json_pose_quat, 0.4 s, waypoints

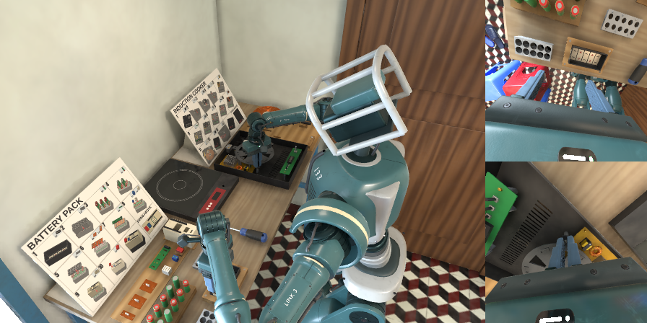R 449 -290 858, 0 0 -100, 56 83 0, 7. L 312 312 970, 0 -1 -100, 1 -100 1, 80. Base. Camera -23 805 1856, 34 -69 -64, -91 -41 -4
{"right": {"position": [0.449, -0.290, 0.858], "rotation": [0.002, -0.295, -0.955, 0.000], "gripper": 0.007}, "left": {"position": [0.312, 0.312, 0.970], "rotation": [0.003, 1.000, 0.004, 0.000], "gripper": 0.080}, "base": [0.000, 0.000, 0.000]}

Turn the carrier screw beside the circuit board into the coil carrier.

{"right": {"rotation": [0.002, -0.669, -0.743, 0.000], "gripper": 0.000}}
